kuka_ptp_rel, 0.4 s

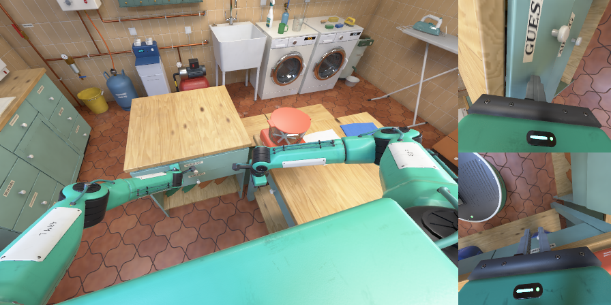R joints 57 51 -95 111 53 -69 -14, 470 -242 884, 9 -1 -100, 99 -13 9, 16. L joints 58 9 -118 48 15 -34 16, 732 107 740, 69 0 -72, -72 0 -69, 0. Torso joints 814. Base. Camera 128 -23 1598, 60 -17 -78, -28 -96 0

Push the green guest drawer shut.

L: PTP_REL {A1 -0.17, A2 -1.15, A3 0.09, A4 -2.97, A5 1.48, A6 1.74, A7 -1.49}
